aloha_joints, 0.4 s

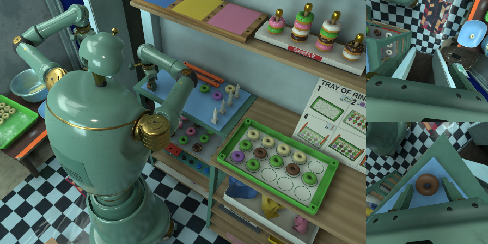R joints 99 -8 -92 73 120 -105 148, 485 108 26, 0 0 -100, 56 83 0, 68. L joints 140 84 -109 117 148 -130 80, 407 421 169, 0 0 -100, 1 100 0, 110. Torso joints 219. Base. Camera -355 -700 1105, 51 38 -77, 56 -83 -3
[2.450, 1.470, -1.911, 2.036, 2.587, -2.272, 1.394, 1.00, 1.730, -0.133, -1.611, 1.268, 2.088, -1.838, 2.575, 0.62, 0.219, 0.000, 0.000, 0.000]

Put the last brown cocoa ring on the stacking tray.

[2.449, 1.469, -1.911, 2.036, 2.587, -2.271, 1.394, 1.00, 1.726, -0.134, -1.613, 1.265, 2.084, -1.836, 2.571, 0.43, 0.219, 0.000, 0.000, 0.000]
